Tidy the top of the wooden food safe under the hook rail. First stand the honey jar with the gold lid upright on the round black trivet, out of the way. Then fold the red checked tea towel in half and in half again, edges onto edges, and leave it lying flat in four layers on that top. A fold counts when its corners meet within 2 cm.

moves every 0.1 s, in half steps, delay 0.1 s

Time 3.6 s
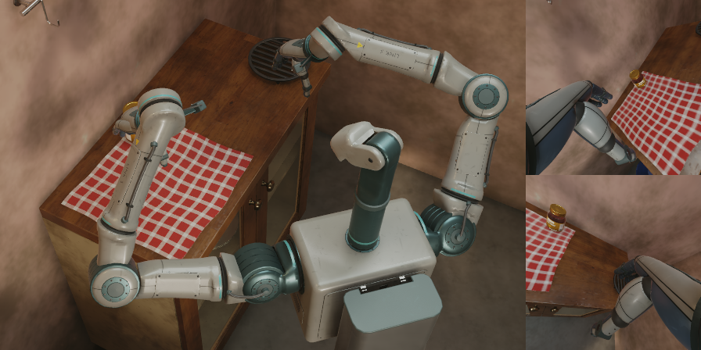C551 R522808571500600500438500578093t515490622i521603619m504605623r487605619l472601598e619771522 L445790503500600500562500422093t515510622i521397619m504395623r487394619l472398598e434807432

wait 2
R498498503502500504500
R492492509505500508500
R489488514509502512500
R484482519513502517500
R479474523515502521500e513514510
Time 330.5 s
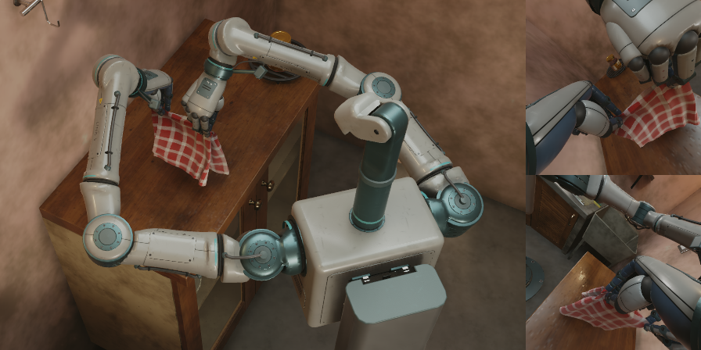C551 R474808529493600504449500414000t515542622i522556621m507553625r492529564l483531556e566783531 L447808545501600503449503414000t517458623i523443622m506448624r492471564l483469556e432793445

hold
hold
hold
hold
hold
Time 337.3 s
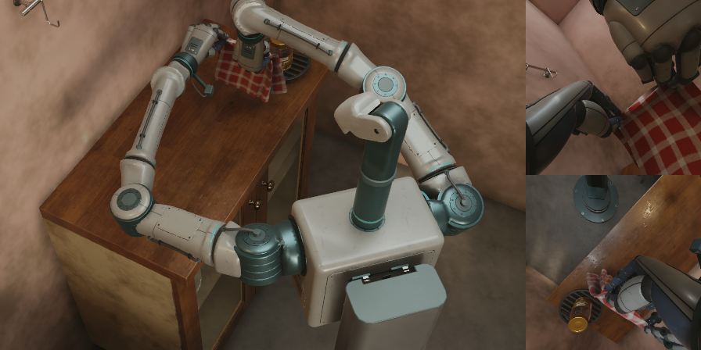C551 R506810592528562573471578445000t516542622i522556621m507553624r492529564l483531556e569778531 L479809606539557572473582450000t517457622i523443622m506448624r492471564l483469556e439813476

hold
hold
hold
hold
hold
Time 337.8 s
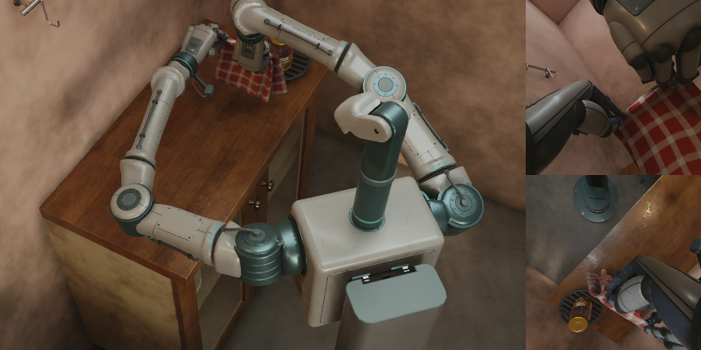C551 R506810592528562573471578445000t516542622i522556621m507553624r492529564l483531556e569778531 L479809606539557572473582450000t517457622i523443622m506448624r492471564l483469556e439813476

hold
hold
hold
hold
hold
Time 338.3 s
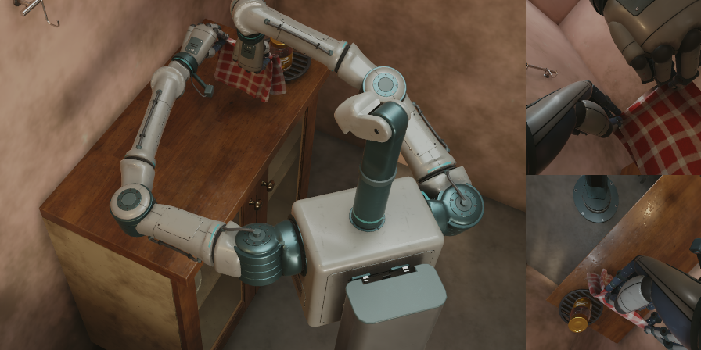C551 R506810592528562573471578445000t516542622i522556621m507553624r492529564l483531556e569778531 L479809606539557572473582450000t517457622i523443622m506448624r492471564l483469556e439813476

hold
hold
hold
hold
hold
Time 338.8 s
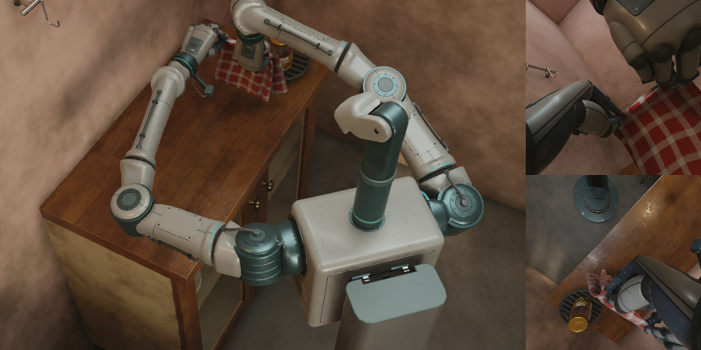C551 R506810592528562573471578445000t516542622i522556621m507553624r492529564l483531556e569778531 L479809606539557572473582450000t517457622i523443622m506448624r492471564l483469556e439813476

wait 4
R493500491496500502500 L495500490496500502500
R490498482491500507500 L490500482493500503500
R487498476486500508500 L487498476493500503500
R488498474485500510500 L488498474492500505500
R486498473483500509500 L486498473492500505500
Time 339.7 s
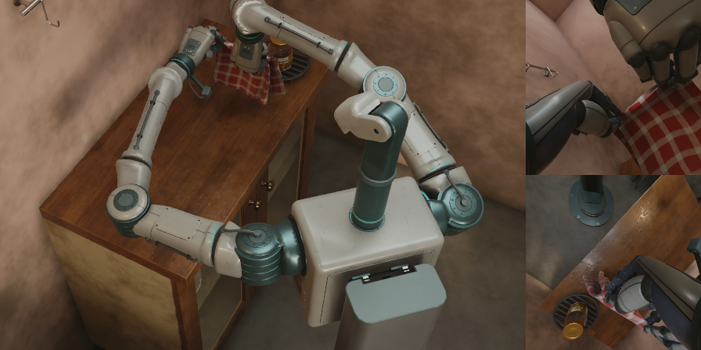C551 R504810588526567570468574441000t516542622i522556621m507553625r492529564l483531556e568778531 L477809603538561570471580447000t517457622i523443622m506448624r492471564l483469556e437810473

R486498473483500509500 L484498472491502504500
R484498469482500510500 L482498468490502505500
R485498467479502511500 L483498466490500505500e490484470
R483498466479502511500 L484498465490500505500
R479498464478500513500 L482500464489502507500
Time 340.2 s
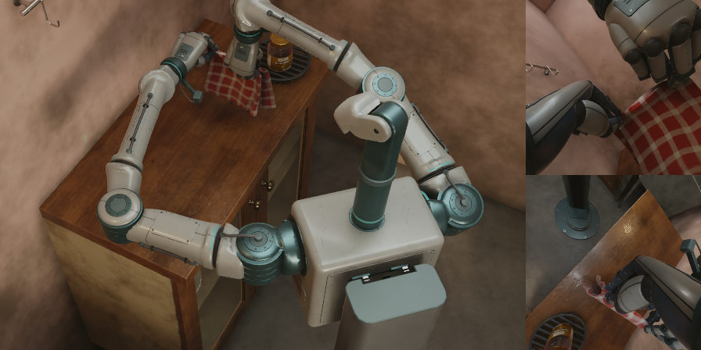C551 R500809580519580557461559430000t516542622i522556621m507553625r492529564l483531556e567778530 L473809594535568565468573440000t517457622i523443622m506448624r492471564l483469556e434804466

R479498464477500514500 L479498462489502507500
R480498463476500513500 L477498461487500506500
R481498461476500513500 L480498460486500508500
R480498460476502513500e502516508 L480500460486502508500
R480498460473502514500 L476500458486502508500
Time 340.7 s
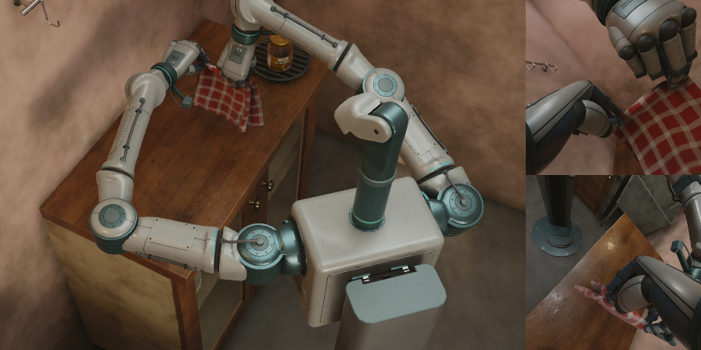C551 R493809568507593537455536418000t516542622i522556621m507553625r492529564l483531556e568780531 L466809582530578555462563432000t517457622i523443622m506448624r492471564l483469556e432799455

R478500459473500514500 L475498457486502508500
R476500458475500515500 L477496456487502506500
R477500456475500515500 L477498456487500506500
R479500457473500514500 L476498455486500508500
R479500457472502516500 L477498456486502508500
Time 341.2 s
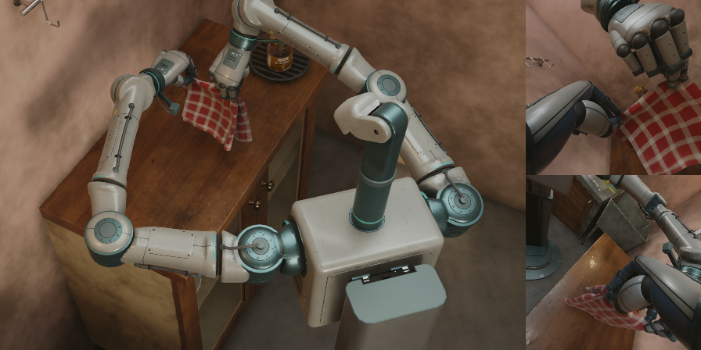C551 R487809556495599516451511413000t516542622i522556621m507553625r492529564l483531556e569783534 L460809571525585546458553426000t517457622i523443622m506448624r492471564l483469556e431799448

R477500456472502516500 L477498456486502508500
R477500456472500516500 L477498456486502508500
R477500456475500515500 L477498456486502508500
R476502458475500515500 L477498456486500508500
R478502459473500514500 L477500456486500508500
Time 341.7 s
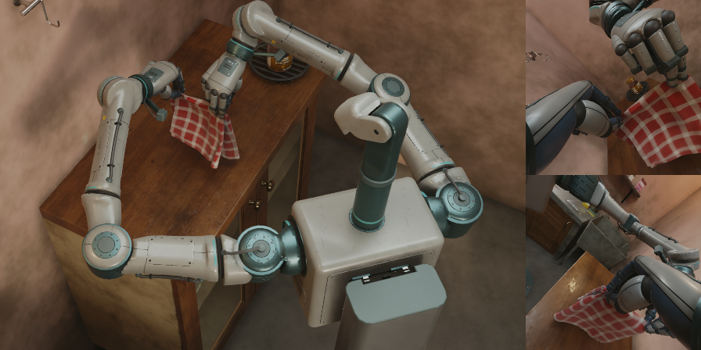C551 R481809543481598490451482415000t516543622i522556621m507553625r492529564l483531556e573790537 L454809558519592535454540421000t517457622i523443622m506449624r492471564l483469556e431799441

R478502459473500514500e507542511 L476500458486502508500
R480502460475502515500 L476498458486502508500e501500487
R480504460475502515500e508542507 L478500459486500508500
R481504461476500513500 L479500462487500506500
R481500461477500514500t503526486 L480496463487502506500
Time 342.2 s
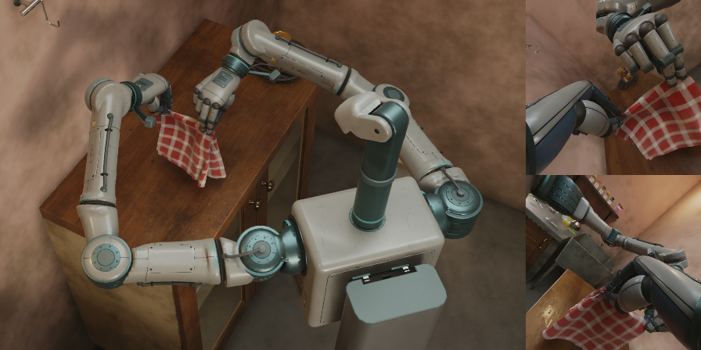C551 R474810531468589468455456423000t516543622i522556621m507553625r492529564l483531556e574801539 L447809546512597523451526417000t517457622i523443622m506449624r492471564l483469556e432799436

R480504463477500514500 L480500460487502506500
R480502463477500512500 L480500463487500506500
R481502465478500513500 L481500465489500507500
R483502466478502513500 L482500468489500507500
R484502469480502509500 L484498469490502505500
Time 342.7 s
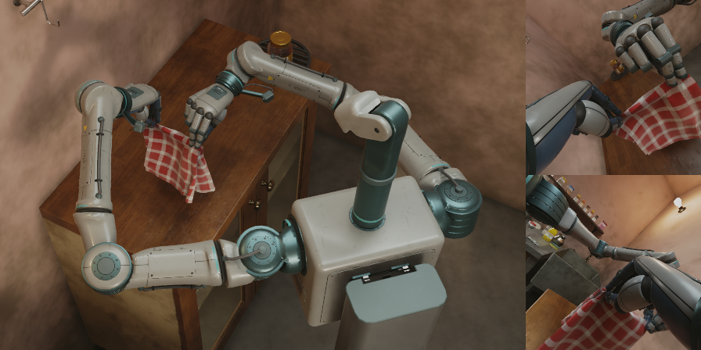C551 R468809520458576450462435434000t516543622i522556621m507553625r492529564l483531556e574810539 L442809535506599512450513415000t517457622i523443622m506449624r492471564l483469556e432800433

R485502470482500510500 L485498470490502505500
R486502473484500511500 L486500473490500505500
R486502473483500509500 L487500476491500504500
R487502476486500508500 L487500478493500503500
R489502479489500507500 L490500482493500503500
